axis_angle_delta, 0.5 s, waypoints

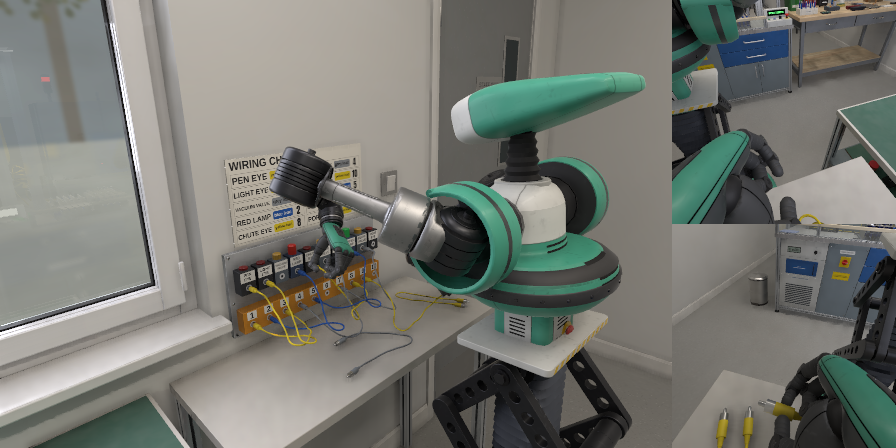R 355 -267 77, 4 -53 -85, -100 1 -5, 3, tips 17 33 107, 19 58 108, 7 45 64, -10 42 57, -22 42 52. L 373 251 279, 7 53 -84, 100 1 9, 13, tips 18 -27 106, 17 -67 107, 7 -43 74, -10 -40 66, -21 -39 59. Base. Camera -371 810 666, 74 -61 -27, -65 -76 -5

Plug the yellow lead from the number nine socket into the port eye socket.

right position: 4.8 1.7 5.8; rotation: 0.02 -0.06 1.00 33.5; gripper: 0.0; thumb: 0.0 0.4 -0.2; index: 0.0 -0.4 -0.2; middle: 0.0 0.0 0.0; ring: 0.0 0.0 0.0; little: 0.1 -0.1 0.1
left gripper: 1.3; thumb: 0.0 0.0 0.0; index: 0.0 0.0 0.1; middle: 0.0 -0.1 -0.1; ring: 0.0 0.0 0.0; little: -0.1 -0.1 -0.1
base: 0.0 0.0 0.0
